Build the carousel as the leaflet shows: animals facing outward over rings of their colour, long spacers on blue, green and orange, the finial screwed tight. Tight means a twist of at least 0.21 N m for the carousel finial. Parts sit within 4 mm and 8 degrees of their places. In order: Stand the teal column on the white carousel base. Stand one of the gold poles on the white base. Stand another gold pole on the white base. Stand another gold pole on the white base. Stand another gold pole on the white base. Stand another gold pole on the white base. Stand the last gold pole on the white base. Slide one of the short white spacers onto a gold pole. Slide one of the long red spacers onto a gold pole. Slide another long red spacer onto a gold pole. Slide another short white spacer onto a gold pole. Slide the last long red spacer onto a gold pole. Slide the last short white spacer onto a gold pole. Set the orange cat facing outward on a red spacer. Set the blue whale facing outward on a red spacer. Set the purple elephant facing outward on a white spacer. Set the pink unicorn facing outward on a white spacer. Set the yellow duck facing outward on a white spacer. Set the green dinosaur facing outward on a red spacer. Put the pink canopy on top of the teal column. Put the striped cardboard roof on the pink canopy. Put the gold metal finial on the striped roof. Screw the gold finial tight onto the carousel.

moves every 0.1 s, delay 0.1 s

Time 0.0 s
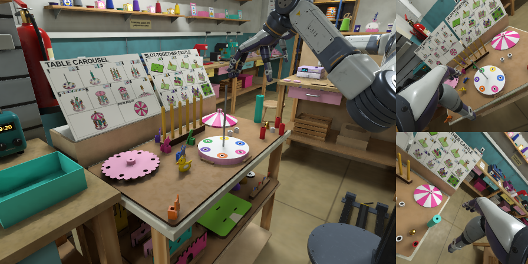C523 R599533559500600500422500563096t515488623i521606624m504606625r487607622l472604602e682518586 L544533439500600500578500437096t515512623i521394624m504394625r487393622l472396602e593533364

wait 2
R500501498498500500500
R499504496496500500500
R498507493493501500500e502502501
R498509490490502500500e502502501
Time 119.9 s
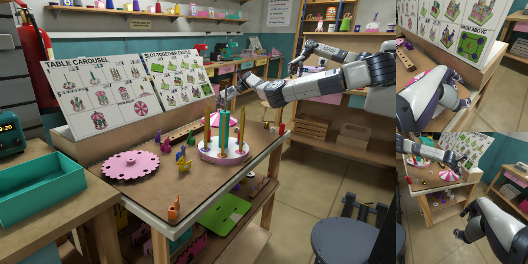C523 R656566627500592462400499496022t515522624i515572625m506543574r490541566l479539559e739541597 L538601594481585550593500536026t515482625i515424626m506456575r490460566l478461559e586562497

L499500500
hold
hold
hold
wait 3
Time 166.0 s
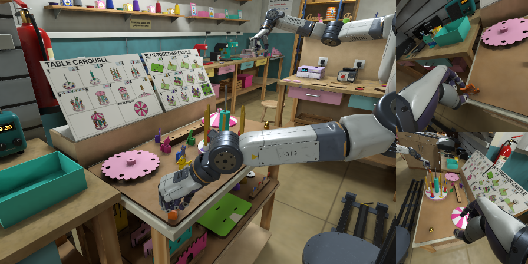C523 R584528572513592464407499464022t515522624i515572625m506543574r490541566l479539559e672503571 L487604372494598518600506499008t515469624i516437625m506456573r490460565l479461559e593540350

Lr500500501
Lt500496500i500505500
Lt500494500i501506500
Li501507500
Lt500496500i501506500
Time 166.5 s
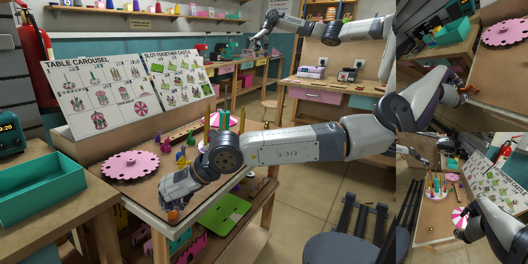C523 R584528572513592464407499464022t515522624i515572625m506543574r490541566l479539559e672503571 L487604372494598518600506499005t515468624i516439626m506456574r490460566l479461560e593540350

Lt500496500i501506500
Lt500496500i501506500
Lt500496500i501506499
Lt500495500i500504499
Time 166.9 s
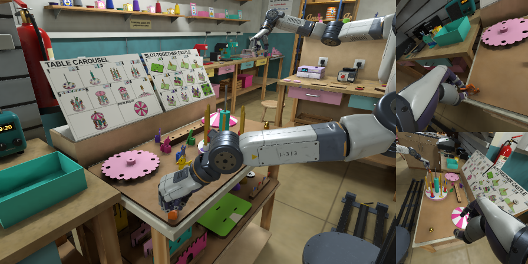C523 R584528572513592464407499464022t515522624i515572625m506543574r490541566l479539559e672503571 L487604372494598518600506499000t515463624i517445626m506456574r490460566l479461560e593540350

L500493501500502500500t500498499i500504499
L501482503500505500500t501492497i501509497m500500498r500500499l500500499
L505468511500512500500t501488495i502515494m500500497r500500497l500500497
L511459524501520500500t502485495i503516494l501500497
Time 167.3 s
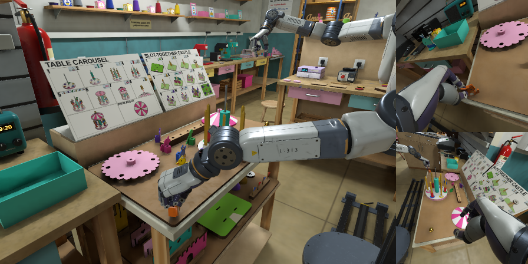C523 R584529572513592464407499464022t515522624i515572625m506543574r490541566l479539559e672503571 L487600372495598518600506495000t515462624i517448626m506456574r490460566l479461559e593539349

L517455538501527500500m500500497r500500497
L521455548501532499500m500500497r500500497l501499497
L524457554501534499500t501486495m500500497
L524458556501534499500m500500497r500500497
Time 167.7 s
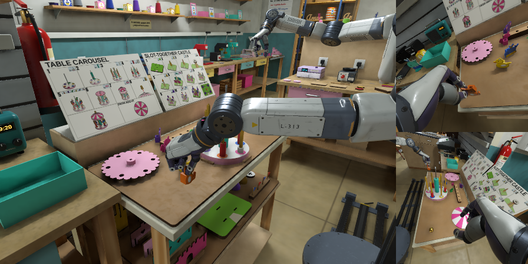C523 R584528572513592464407499464022t515522624i515572625m506543574r490541566l479539559e672503571 L494583387502598519592506461000t515461624i520449626m506456570r490460562l479460555e593532344

L525460557501534500500t502486495m500500497r500500497l500500498
L525462558501534499500
L526463559501534499500t503486495m500500497r500499497l500500498
L526463560501534499500
